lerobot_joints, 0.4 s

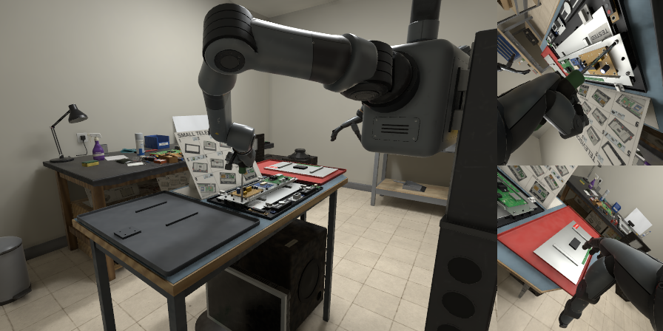R joints 79 120 -102 114 109 -29 -13, 467 -515 184, 0 0 -100, 98 21 0, 96, tips 17 -26 116, 31 121 114, 6 122 115, -20 122 111. L joints 81 84 -106 111 -109 -5 95, 576 168 171, 96 -10 -25, 20 87 45, 0, tips 23 -35 94, 25 -44 67, 6 -39 66, -13 -39 60. Torso joints 727. Base. Camera -163 804 370, 70 -68 -22, -70 -72 -1
{"right_j1.pos": 78.5, "right_j2.pos": 120.0, "right_j3.pos": -101.6, "right_j4.pos": 114.4, "right_j5.pos": 109.4, "right_j6.pos": -28.9, "right_j7.pos": -12.6, "right_grip.pos": 100, "right_thumb_x.pos": 16.5, "right_thumb_y.pos": -26.4, "right_thumb_z.pos": 115.9, "right_index_x.pos": 30.7, "right_index_y.pos": 120.8, "right_index_z.pos": 113.8, "right_middle_x.pos": 5.6, "right_middle_y.pos": 122.3, "right_middle_z.pos": 115.0, "right_ring_x.pos": -19.5, "right_ring_y.pos": 121.9, "right_ring_z.pos": 111.3, "left_j1.pos": 80.6, "left_j2.pos": 84.3, "left_j3.pos": -105.6, "left_j4.pos": 111.4, "left_j5.pos": -108.7, "left_j6.pos": -5.5, "left_j7.pos": 94.9, "left_grip.pos": 0, "left_thumb_x.pos": 22.8, "left_thumb_y.pos": -35.3, "left_thumb_z.pos": 93.7, "left_index_x.pos": 24.9, "left_index_y.pos": -44.3, "left_index_z.pos": 67.2, "left_middle_x.pos": 5.6, "left_middle_y.pos": -39.4, "left_middle_z.pos": 65.7, "left_ring_x.pos": -13.2, "left_ring_y.pos": -39.5, "left_ring_z.pos": 59.9, "t1.pos": 726.6, "forward.pos": 0.0, "left.pos": 0.0, "turn_left.pos": 0.0}

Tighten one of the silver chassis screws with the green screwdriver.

{"right_j1.pos": 78.3, "right_j2.pos": 119.8, "right_j3.pos": -101.6, "right_j4.pos": 114.6, "right_j5.pos": 108.9, "right_j6.pos": -28.5, "right_j7.pos": -12.1, "right_grip.pos": 100, "right_thumb_x.pos": 16.3, "right_thumb_y.pos": -29.8, "right_thumb_z.pos": 114.1, "right_index_x.pos": 30.3, "right_index_y.pos": 120.5, "right_index_z.pos": 114.4, "right_middle_x.pos": 5.6, "right_middle_y.pos": 122.3, "right_middle_z.pos": 115.1, "right_ring_x.pos": -20.0, "right_ring_y.pos": 121.7, "right_ring_z.pos": 111.3, "left_j1.pos": 94.9, "left_j2.pos": 80.5, "left_j3.pos": -120.7, "left_j4.pos": 109.3, "left_j5.pos": -127.0, "left_j6.pos": -12.3, "left_j7.pos": 115.8, "left_grip.pos": 0, "left_thumb_x.pos": 22.7, "left_thumb_y.pos": -36.1, "left_thumb_z.pos": 93.7, "left_index_x.pos": 24.8, "left_index_y.pos": -45.1, "left_index_z.pos": 63.9, "left_middle_x.pos": 5.6, "left_middle_y.pos": -42.4, "left_middle_z.pos": 63.7, "left_ring_x.pos": -13.2, "left_ring_y.pos": -34.4, "left_ring_z.pos": 57.9, "t1.pos": 728.4, "forward.pos": 0.0, "left.pos": 0.0, "turn_left.pos": 0.0}
